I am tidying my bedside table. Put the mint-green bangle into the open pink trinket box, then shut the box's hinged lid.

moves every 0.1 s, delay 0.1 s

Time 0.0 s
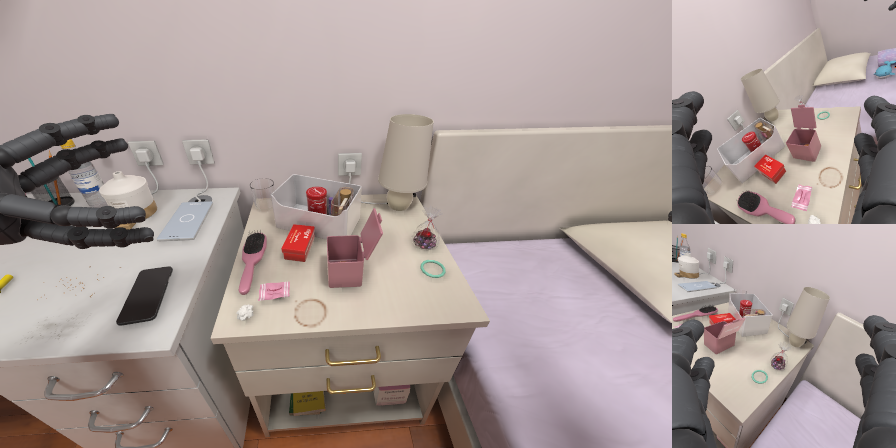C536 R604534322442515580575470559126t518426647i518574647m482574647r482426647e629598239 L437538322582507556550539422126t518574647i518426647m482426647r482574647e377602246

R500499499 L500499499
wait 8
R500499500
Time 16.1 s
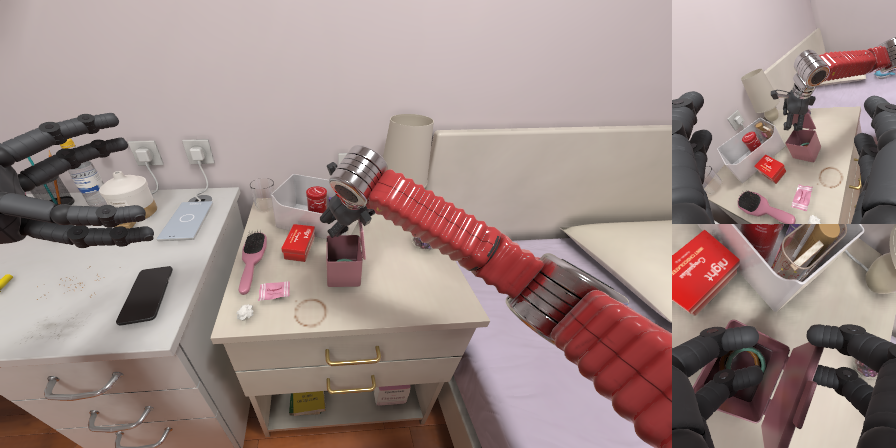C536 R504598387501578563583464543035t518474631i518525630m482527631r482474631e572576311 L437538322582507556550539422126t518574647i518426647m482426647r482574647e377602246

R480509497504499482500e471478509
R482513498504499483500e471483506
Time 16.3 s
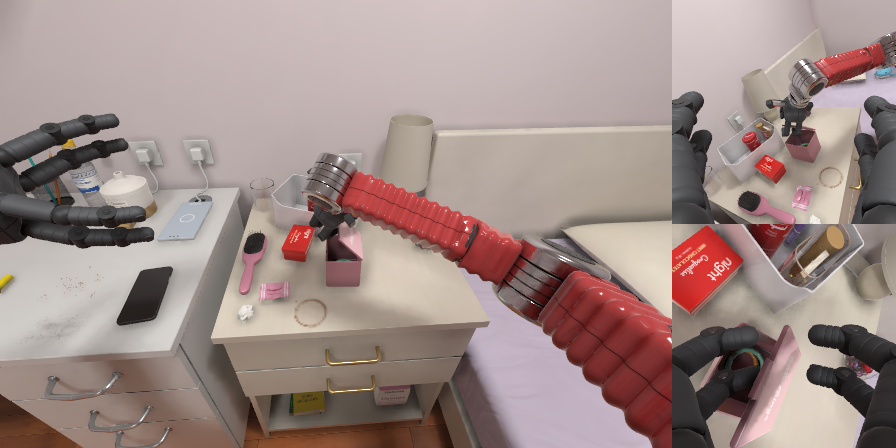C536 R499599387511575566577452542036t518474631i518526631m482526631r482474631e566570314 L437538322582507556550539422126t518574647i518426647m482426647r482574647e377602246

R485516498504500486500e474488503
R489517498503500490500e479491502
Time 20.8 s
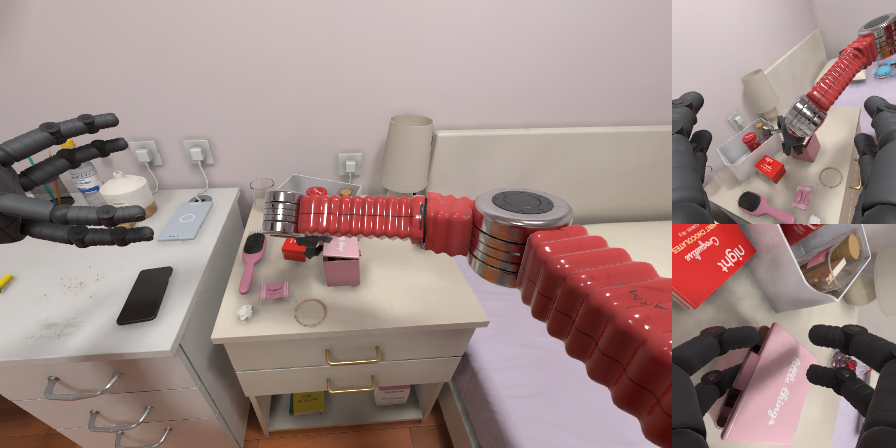C536 R492607387526567570564434539036t518474631i518526631m482526631r482463634e553555317 L437537322582507556550539422126t518574647i518426647m482426647r482574647e377602246

Rr500499500
Rr500500499
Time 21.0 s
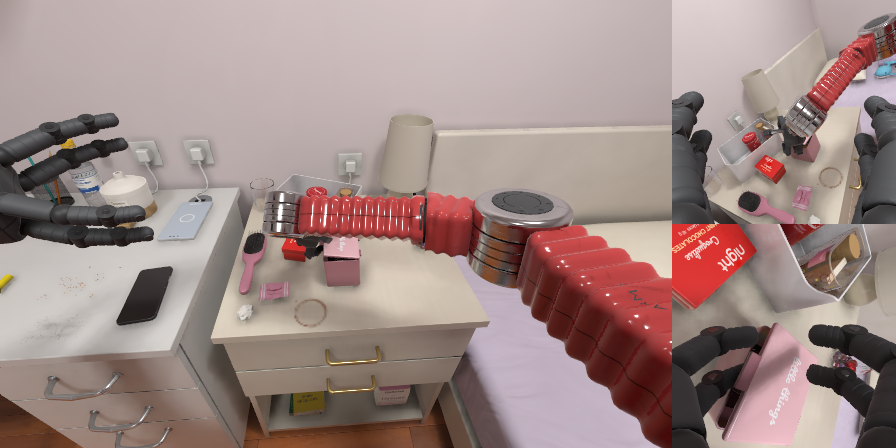C536 R492607386527567570564434539036t518474631i518526631m482526631r482464634e553555317 L437537322582507556550539422126t518574647i518426647m482426647r482574647e377602246

Rr500501500
Rr500502500
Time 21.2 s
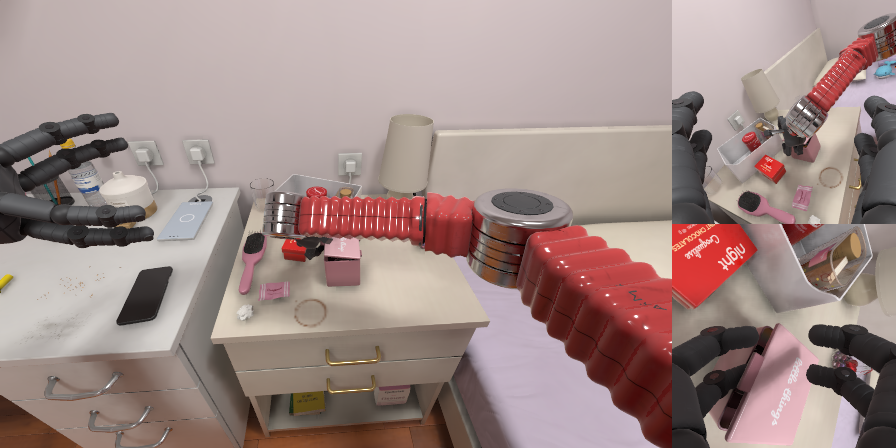C536 R492608386527567570564434539036t518474631i518526631m482526631r482466633e553555317 L437537322582507556550539422126t518574647i518426647m482426647r482574647e377602246

R500499500r500502500
R500497500r500503500
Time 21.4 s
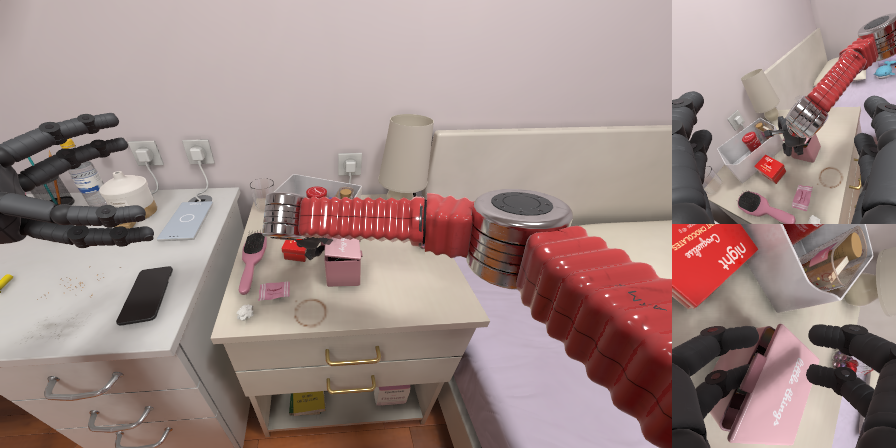C536 R493608386527567570563434539036t518474631i518526631m482526631r482468632e553555317 L437537322582507556550539422126t518574647i518426647m482426647r482574647e377602246

R500496499r500505498
R500496499r500505498
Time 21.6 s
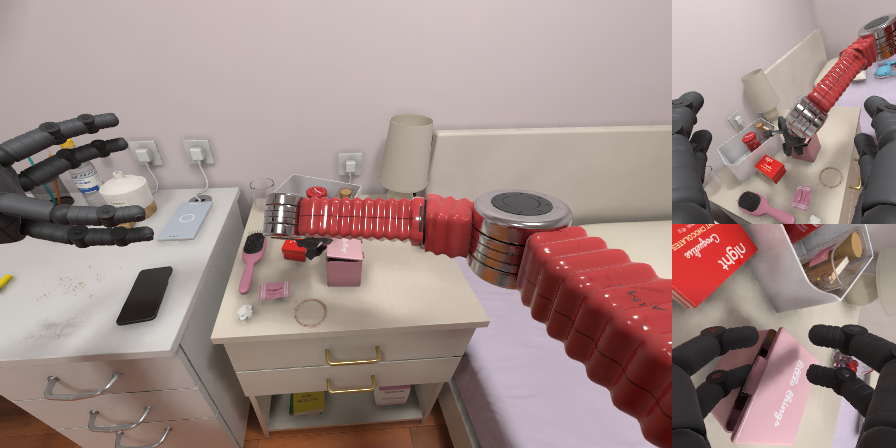C536 R493608386527567570563434539036t518474631i518526631m482526631r482468633e553555317 L437537322582507556550539422126t518574647i518426647m482426647r482574647e377602246

R500496499
hold
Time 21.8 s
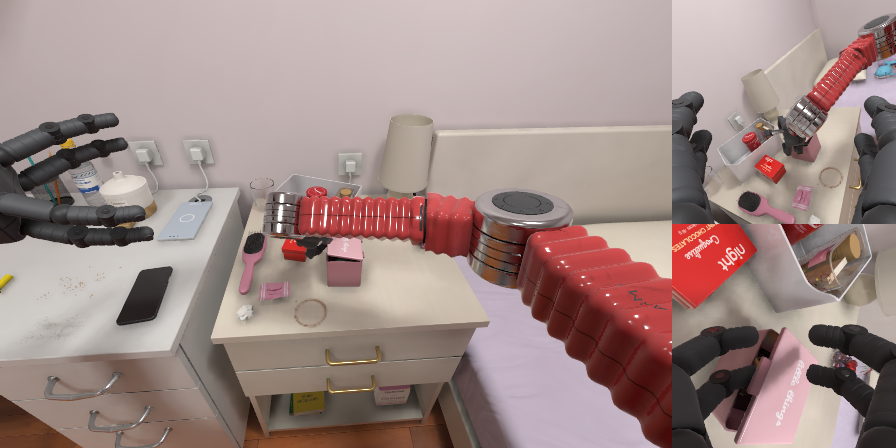C536 R492607386527567570564434539035t518474631i518526631m482526631r482472631e553555317 L437537322582507556550539422126t518574647i518426647m482426647r482574647e377602246

hold
R500498499r500501500
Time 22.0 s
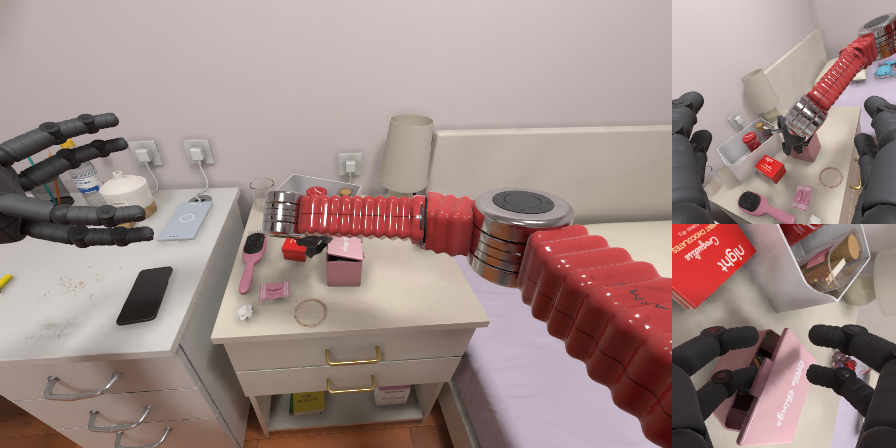C536 R492607386527567570564434539035t518474631i518526631m482526631r482473631e553555317 L437538322582507556550539422126t518574647i518426647m482426647r482574647e377602246

hold
hold
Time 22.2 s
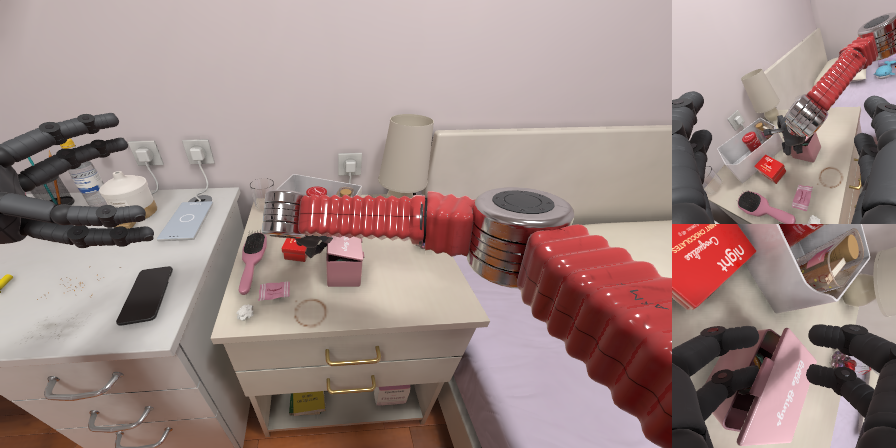C536 R492607386527567570564433539035t518474631i518526631m482526631r482473631e553555317 L437538322582507556550539422126t518574647i518426647m482426647r482574647e377602246

hold
R499499500
R498501500
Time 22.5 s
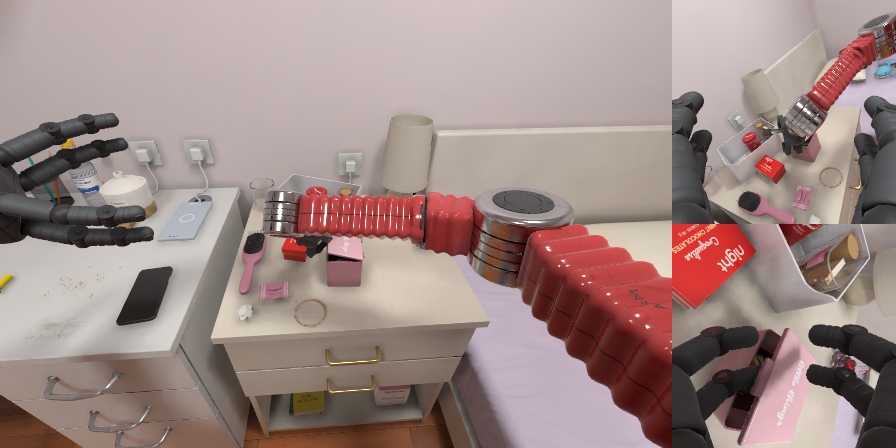C536 R492607386527567570564434539035t518474631i518526631m482526631r482474631e553555317 L437538322582507556550539422126t518574647i518426647m482426647r482574647e377602246

R497503499
R496503499
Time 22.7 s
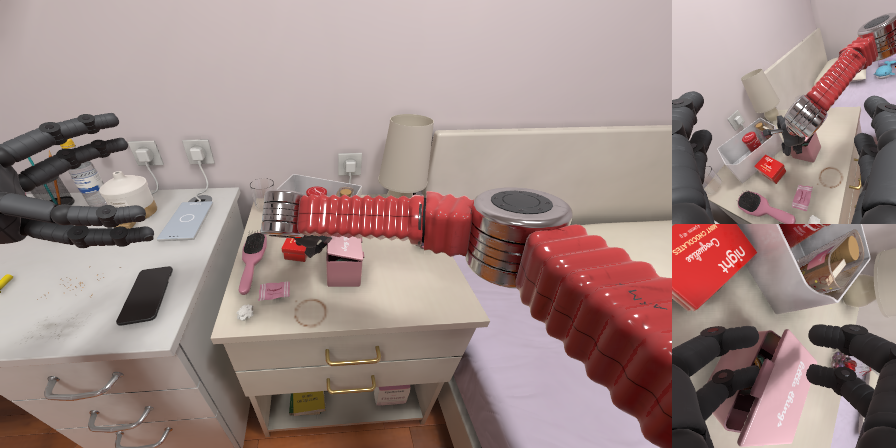C536 R492607386527567570564434539035t518474631i518526631m482526631r482474631e553555317 L437538322582507556550539422126t518574647i518426647m482426647r482574647e377602246

R497503499
R498503499
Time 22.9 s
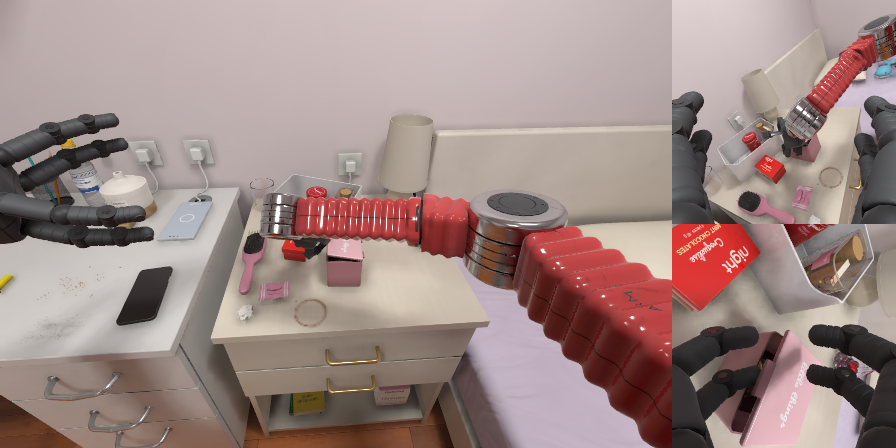C536 R491608386527567570563433539035t518474631i518526631m482526631r482474631e552556317 L437538322582507556550539422126t518574647i518426647m482426647r482574647e377602246

R499503499
R499504499
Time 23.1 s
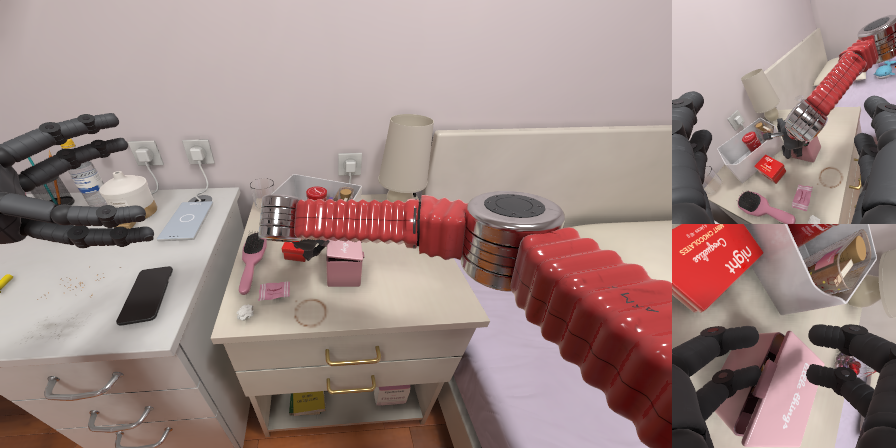C536 R491609386527567570563433539035t518474631i518526631m482526631r482474631e551556317 L437538322582507556550539422126t518574647i518426647m482426647r482574647e377602246

R499504499
R500504499
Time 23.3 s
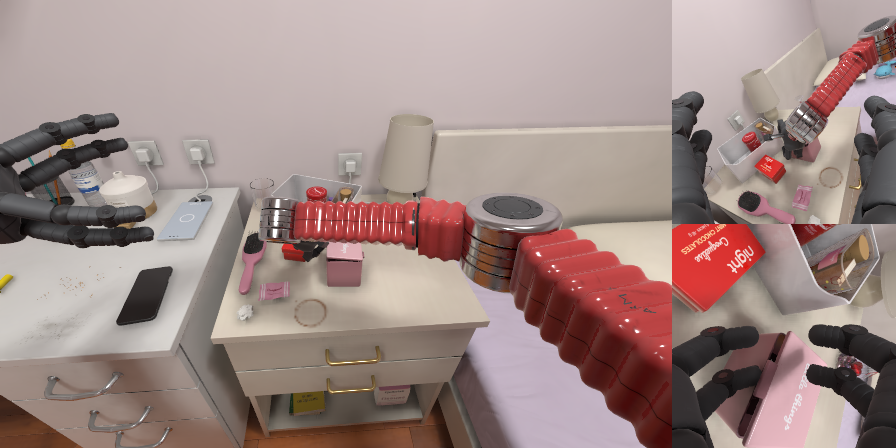C536 R490610386527567570564433539035t518474631i518526631m482526631r482474631e551557317 L437538322582507556550539422126t518574647i518426647m482426647r482574647e377602246

R500503499
R500503499
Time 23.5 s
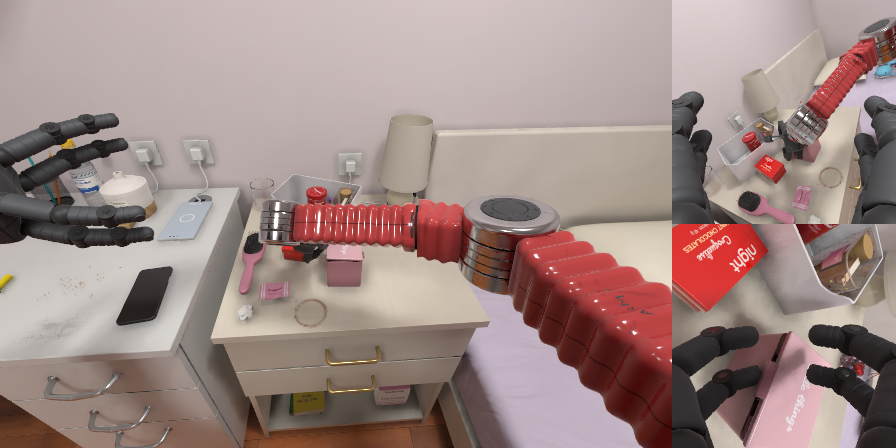C536 R490611386527567570564433539035t518474631i518526631m482526631r482474631e550557317 L437538322582507556550539422126t518574647i518426647m482426647r482574647e377602246

R500503499
R500503499
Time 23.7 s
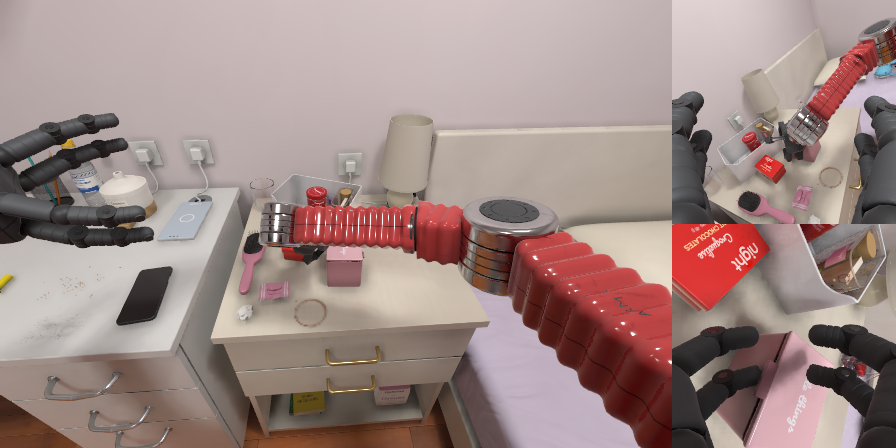C536 R490612386527567570564434539035t518474631i518526631m482526631r482474631e550558317 L437538322582507556550539422126t518574647i518426647m482426647r482574647e377602246

R500502499
hold
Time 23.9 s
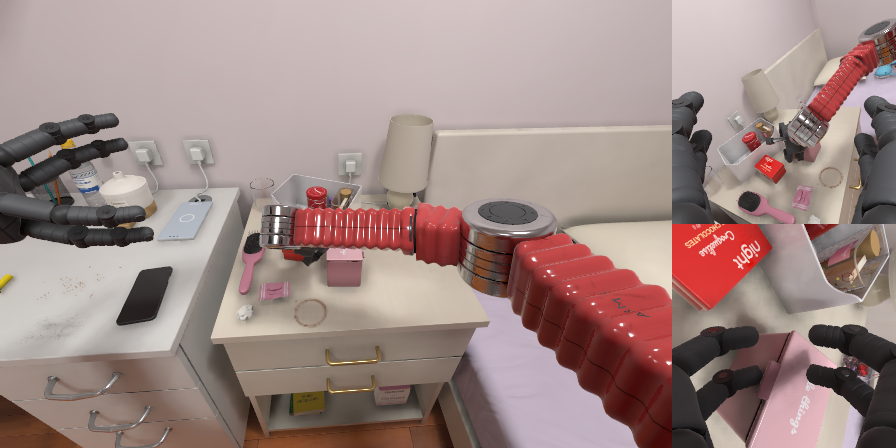C536 R490613386527567570564434539035t518474631i518526631m482526631r482474631e550558316 L437538322582507556550539422126t518574647i518426647m482426647r482574647e377602246

hold
R492497499
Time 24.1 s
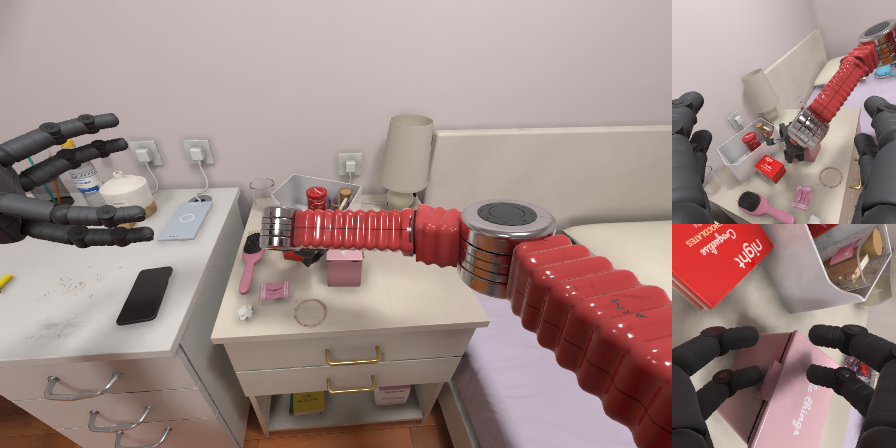C536 R490614386527567570564433539035t518474631i518526631m482526631r482474631e550559316 L437538322582507556550539422126t518574647i518426647m482426647r482574647e377602246

R484494498
R480484491
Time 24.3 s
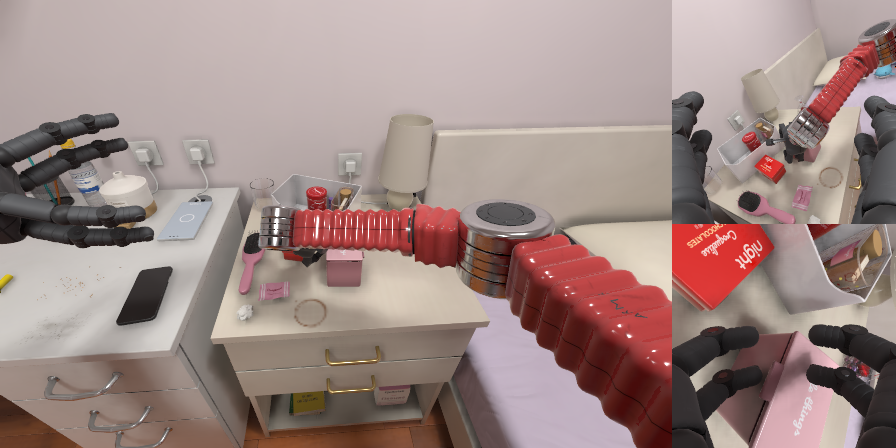C536 R489614386527567570564434539036t518474631i518526631m482526631r482474631e549559316 L437538322582507556550539422126t518574647i518426647m482426647r482574647e377602246

R480473484t500498500i500502500m500502500r500499500
R482465480t500497500i500503500m500503500r500498500
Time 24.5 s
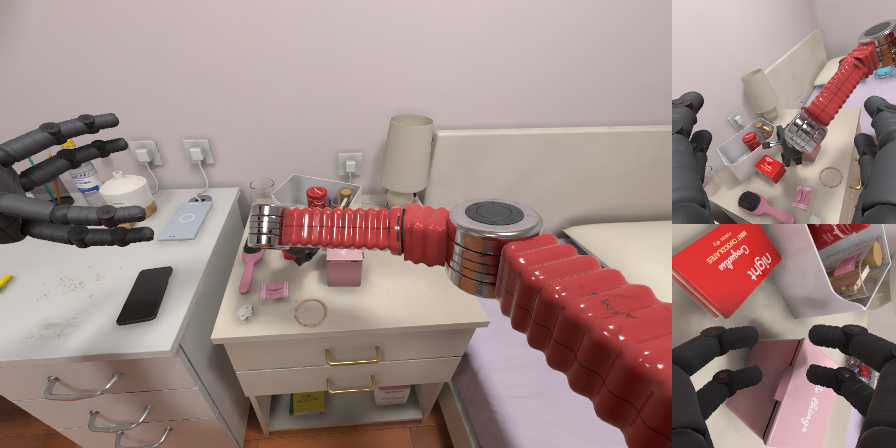C536 R485611385527567570563433539036t518474631i518526631m482526631r482474631e545557316 L437538322582507556550539422126t518574647i518426647m482426647r482574647e377602246

R485464478t500498500i500502500m500502500e494476501
R488467480t500496500i500504500m500504500r500496500e494476501
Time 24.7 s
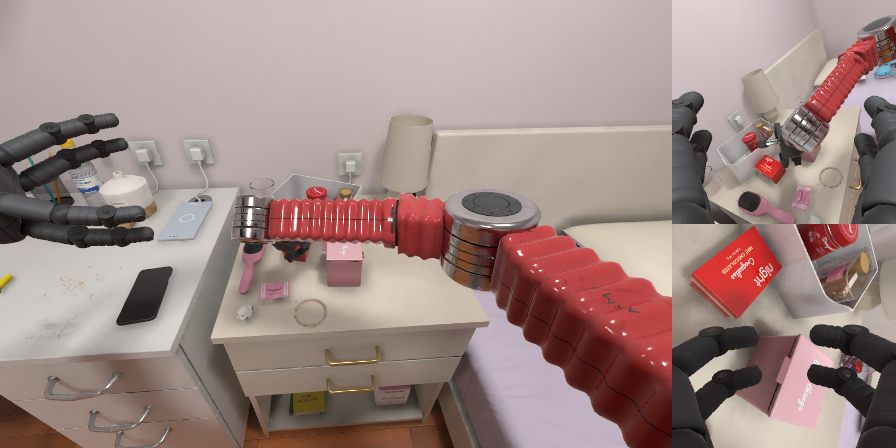C536 R481604381526567570563433539039t518473631i518527631m482527631r482473631e543554316 L437538322582507556550539422126t518574647i518426647m482426647r482574647e377602246

R491473483500500500500t500499500i500501500m500501500r500499500
R493481487t500496500i500504500m500504500r500496500
